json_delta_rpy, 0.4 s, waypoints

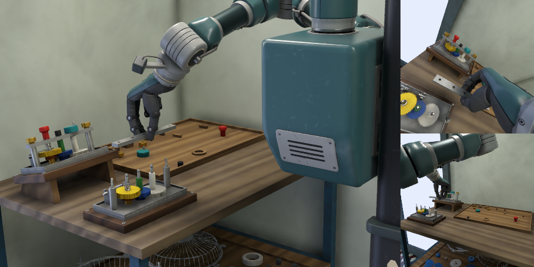R 504 -16 136, 3 1 -100, 100 -6 3, 13, tips 15 31 124, 24 58 126, 6 60 125, -10 43 56, -22 42 51. Camera -471 956 518, 62 -74 -27, -77 -64 -3

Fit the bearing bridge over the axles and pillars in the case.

{"arm": {"position": {"x": -57.7, "y": 73.0, "z": -1.6}, "rotation": {"roll": -0.4, "pitch": 0.1, "yaw": -0.4}, "grip": 0.00, "thumb": {"thumb_x": 2.5, "thumb_y": 13.7, "thumb_z": -4.0}, "index": {"index_x": -1.0, "index_y": -7.2, "index_z": -2.1}, "middle": {"middle_x": -0.4, "middle_y": -5.7, "middle_z": -2.3}, "ring": {"ring_x": -0.1, "ring_y": 0.3, "ring_z": -0.3}, "little": {"little_x": 0.4, "little_y": 0.0, "little_z": 0.2}}}
